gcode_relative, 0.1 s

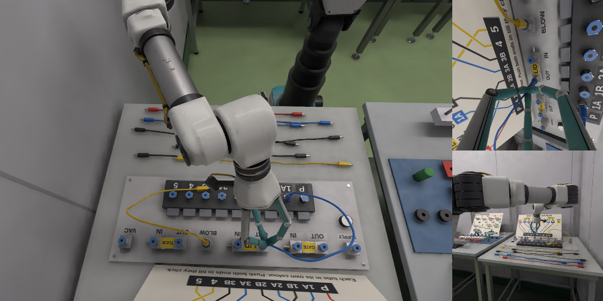R 715 -303 95, 49 16 -86, -68 69 -25, 0, tips 0 -4 199, 3 3 198, -4 3 200. Base. Camera 762 -381 654, -43 0 -90, 3 100 -1

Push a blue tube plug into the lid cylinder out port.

G91 G1 X-0.4 Y-0.5 Z-0.9 A0.0 B0.0 C0.0 S48.7
